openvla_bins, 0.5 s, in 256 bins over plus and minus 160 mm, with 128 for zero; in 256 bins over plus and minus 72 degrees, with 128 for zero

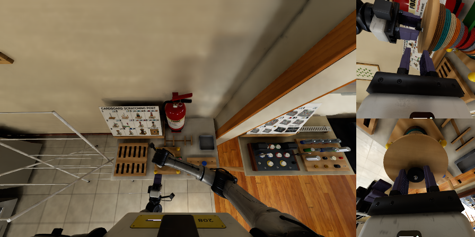R -91 262 773, 0 36 93, 60 -75 29, 37. L -124 362 743, 9 -93 36, 1 36 93, 24. Base. Head 0 69. Camera 1074, 0 -36 -93

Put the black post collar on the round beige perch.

128 131 135 128 128 128 88 128 128 128 128 128 128 66 128 128 128 128 128
